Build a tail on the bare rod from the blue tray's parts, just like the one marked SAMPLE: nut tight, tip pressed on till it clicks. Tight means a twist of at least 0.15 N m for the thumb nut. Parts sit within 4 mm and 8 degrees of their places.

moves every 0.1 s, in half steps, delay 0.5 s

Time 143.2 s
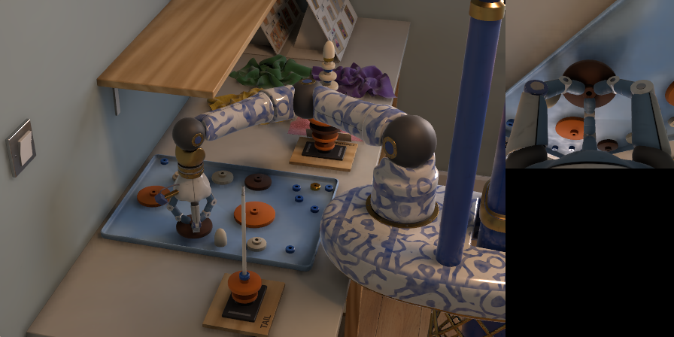C532 R458789641499600500482500598016t500483632i514508631m486508632e528726684

R516436437
R514436438e476442473
R510436440
R511432445
R510426455e488432471
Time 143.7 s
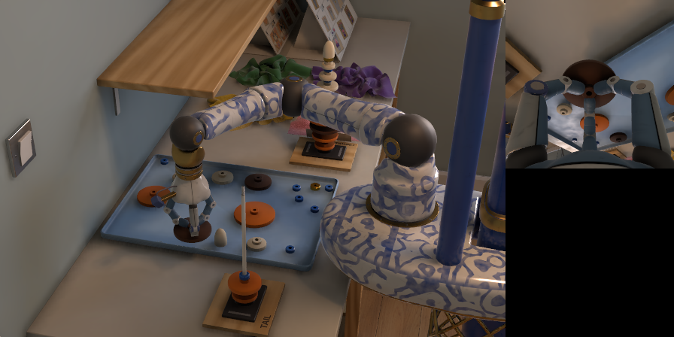C532 R460775620499600500482500598016t500483632i514507631m486508632e517719676

R511422467e497428476
R510416474e501426477
R510414474e505424476
R511412472e511418472
R510416474e514424469
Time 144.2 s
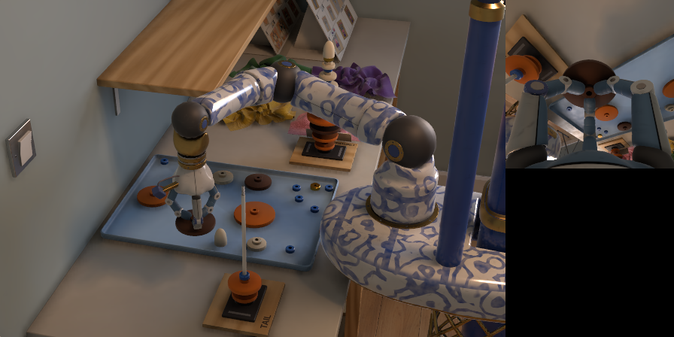C532 R463759607499600500482500598016t500483632i514507631m486508632e512707670

R508418475e514436469
R510420474e516436466
R512416471e517434462
R515418468t500507495i492495495m508494494e523432459
R521424467e524440460
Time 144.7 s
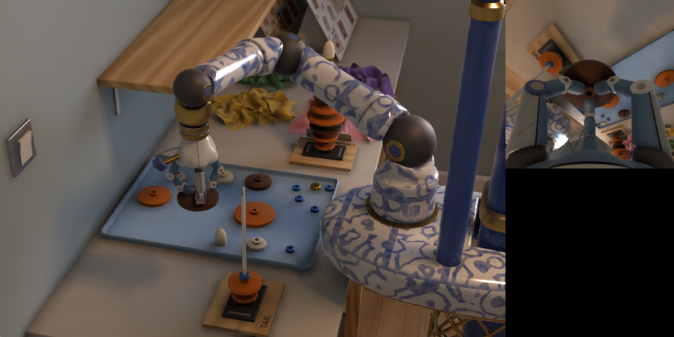C532 R466737599499600500482500598016t500483632i514507631m486508632e513687663

R535440467e522456472
R549458466e527458481
R561474463e537454485
R568484462e536460489
R566500465e524478497
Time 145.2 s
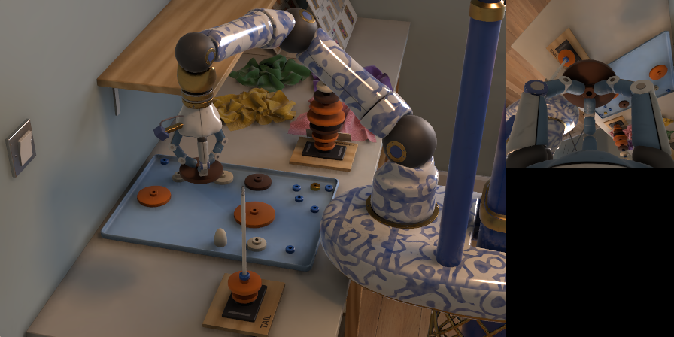C532 R469714591499600500482500598016t500483632i514507631m486508632e519666652

R553514472e513490501
R531526482e503500505
R512530492498500499500
R501522498
hold
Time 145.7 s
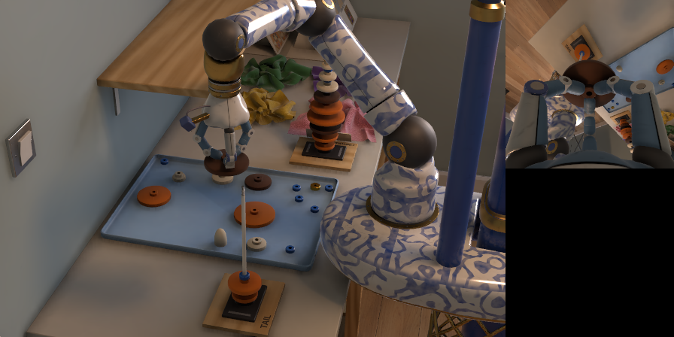C532 R485708581498600500482500598016t500483632i514507631m486508632e527656648

hold
hold
R502504501
R503508503
R503508503
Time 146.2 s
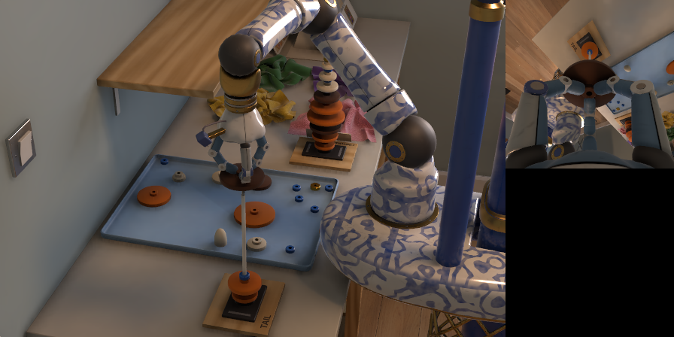C532 R489713579499600500482500598016t500483631i514507631m486508632e527656649

R502506501
R499504502
hold
R500500500
hold
Rt500506497i491495494m509495494
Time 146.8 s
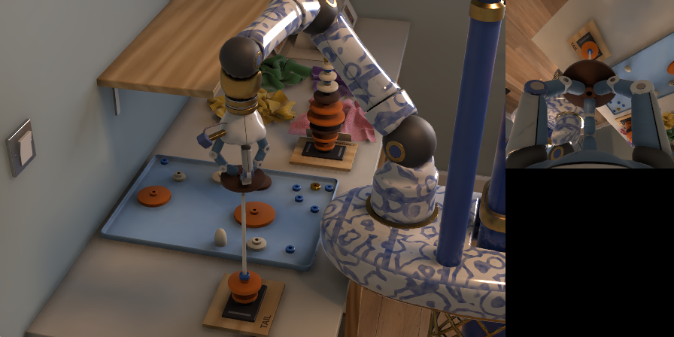C532 R490715579499600499482500598016t500483631i514507631m486508632e527657650

hold
R501500498
hold
R500504500
R500506500
R500506500
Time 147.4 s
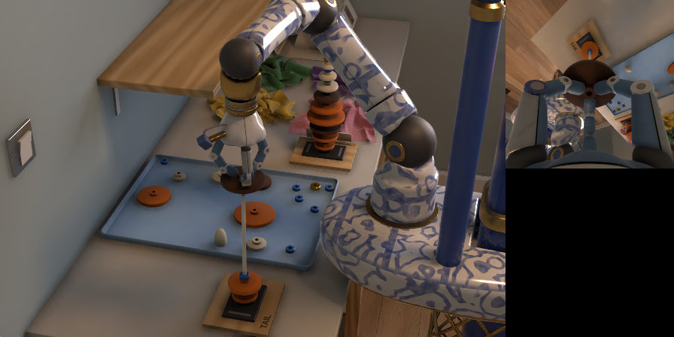C532 R489715579499600499482500598016t500483632i514507631m486508632e527657650

R500508500
R500510500
R500512500
R500512500
R500512500
R500510500
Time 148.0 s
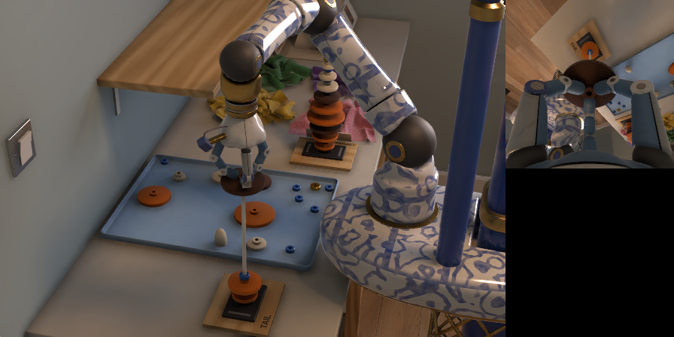C532 R489716579499600499482500598016t500483632i514507631m486508632e527657650

R500510500
R500512500
R500512500
R500512500
R500512500
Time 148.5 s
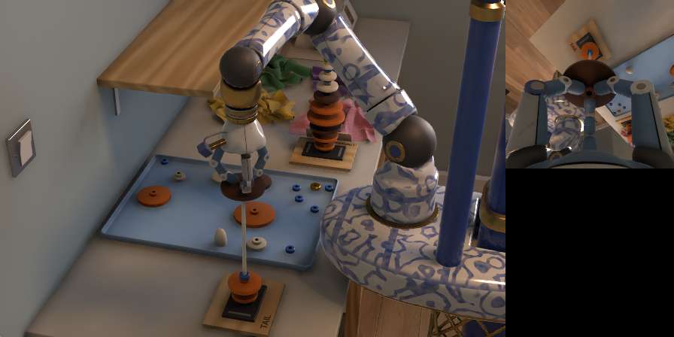C532 R489719579499600499482500598016t500483632i514507631m486508632e527657650

R500512500
R500500500
R500498500
hold
hold
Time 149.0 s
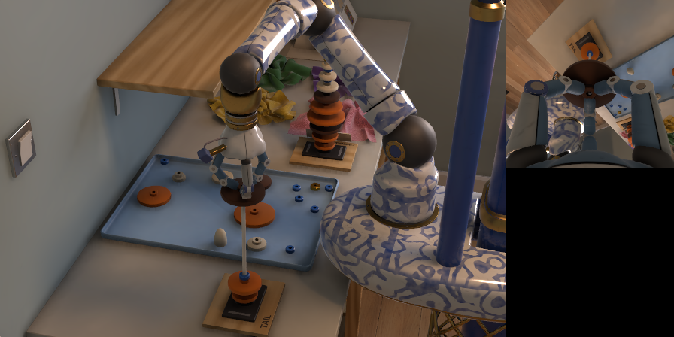C532 R489723579499600499482500598016t500483632i514508631m486508632e526658650

hold
hold
R499500502
hold
R499502502
R498504499
R498508499
R500500500
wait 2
